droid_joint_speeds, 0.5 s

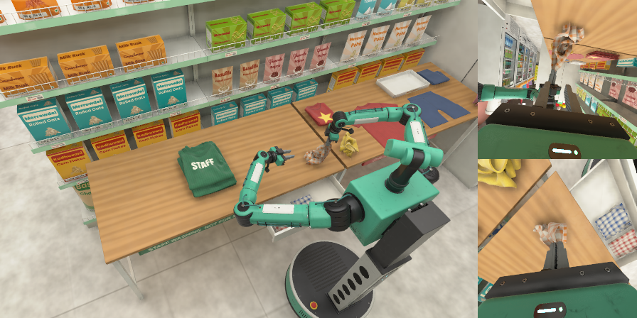R joints 97 37 -102 105 92 -79 7, 573 -135 997, 4 3 -100, -87 49 -2, 2. L joints 60 54 -72 99 145 -48 -82, 580 129 1015, 1 -97 -26, 100 1 0, 30. Torso joints 663. Base. Camera -305 938 2359, 56 -30 -77, -42 -90 4

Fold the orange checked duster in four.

[0.19, -0.04, 0.22, -0.12, 0.19, -0.22, -0.45, 1.00, -0.02, -0.01, 0.00, -0.01, 0.00, 0.00, -0.02, 0.73, 0.010, 0.000, 0.000, 0.000]
